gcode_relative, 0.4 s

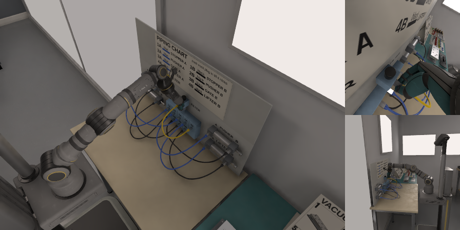R 644 -67 230, 29 23 -93, 0 -97 -24, 8, tips 12 30 104, 16 50 105, 4 50 105. Base. Camera 107 -642 1058, 43 50 -75, 76 -65 1

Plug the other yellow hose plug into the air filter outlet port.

G91 G1 X-8.7 Y-2.4 Z9.3 A0.0 B0.0 C0.0 S12.8
M100 (thumb) -3.0 -18.7 6.9
M100 (index) -0.3 14.2 4.7
M100 (middle) -0.5 8.5 2.5
